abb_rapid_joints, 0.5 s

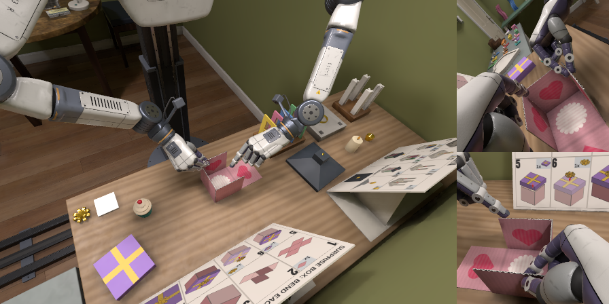R joints 66 41 -128 112 154 48 -16, 430 -64 83, 10 65 -76, 99 -14 1, 0, tips 15 43 124, 17 53 125, 6 45 63, -10 43 56, -22 42 51. L joints 82 28 -130 78 5 32 60, 508 42 113, -1 -31 -95, 4 95 -31, 72, tips 15 12 123, 15 -106 124, 6 -44 74, -10 -40 66, -22 -39 59. Torso joints 844. Camera 796 -249 687, -48 36 -80, 50 86 8
T_ROB_R: MoveAbsJ [65.8,40.7,-127.8,111.8,153.7,48.1,-15.6], vmax, fine, tool0;
T_ROB_R: g_MoveTo 0.0;
T_ROB_R: Set_thumb [14.7,43.1,123.9];
T_ROB_R: Set_index [16.6,53.5,124.9];
T_ROB_R: Set_middle [6.4,44.9,63.2];
T_ROB_R: Set_ring [-10.3,42.8,55.5];
T_ROB_R: Set_little [-22.1,42.1,50.6];
T_ROB_L: MoveAbsJ [81.9,28.0,-129.9,78.4,4.8,31.8,60.3], vmax, fine, tool0;
T_ROB_L: g_MoveTo 71.7;
T_ROB_L: Set_thumb [15.1,12.0,123.1];
T_ROB_L: Set_index [15.1,-105.9,123.5];
T_ROB_L: Set_middle [6.5,-43.6,74.0];
T_ROB_L: Set_ring [-10.0,-40.0,66.0];
T_ROB_L: Set_little [-21.6,-39.3,59.4];
Set_torso [844.2];

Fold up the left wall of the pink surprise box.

T_ROB_R: MoveAbsJ [65.6,42.6,-127.6,112.1,150.6,47.6,-14.9], vmax, fine, tool0;
T_ROB_R: Set_thumb [20.7,69.1,110.9];
T_ROB_R: Set_index [21.6,28.0,111.2];
T_ROB_R: Set_middle [6.4,44.8,63.0];
T_ROB_R: Set_ring [-10.4,43.1,55.2];
T_ROB_R: Set_little [-21.7,42.1,50.6];
T_ROB_L: g_MoveTo 45.7;
T_ROB_L: Set_thumb [15.2,-4.9,122.0];
T_ROB_L: Set_index [15.0,-86.7,119.7];
T_ROB_L: Set_middle [6.1,-43.7,73.9];
T_ROB_L: Set_ring [-10.0,-40.1,66.1];
T_ROB_L: Set_little [-21.2,-39.0,59.5];
